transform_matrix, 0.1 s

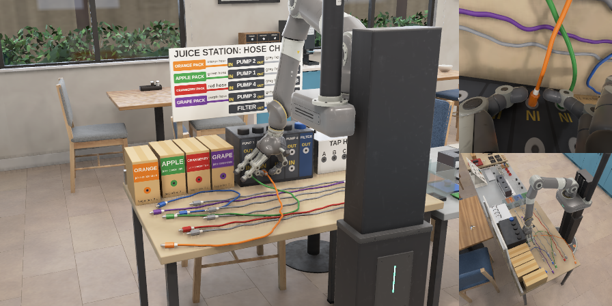R 571 87 853, 18 14 -97, -20 98 10, 24, tips 0 -25 158, 30 122 159, 0 23 160, -30 120 161. Base. Camera -1181 764 1508, 92 -28 -29, -30 -96 -2
matrix: -0.964 -0.196 0.182 0.571 -0.173 0.975 0.137 0.087 -0.205 0.100 -0.974 0.853; gripper: 0.024; thumb: 0.000 -0.025 0.158; index: 0.030 0.122 0.159; middle: 0.000 0.023 0.160; ring: -0.030 0.120 0.161
base: 0.000 0.000 0.000

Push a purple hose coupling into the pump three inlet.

matrix: -0.963 -0.197 0.183 0.571 -0.173 0.975 0.137 0.086 -0.205 0.100 -0.974 0.853; gripper: 0.027; thumb: 0.000 -0.026 0.158; index: 0.030 0.125 0.157; middle: 0.000 0.024 0.160; ring: -0.030 0.124 0.157
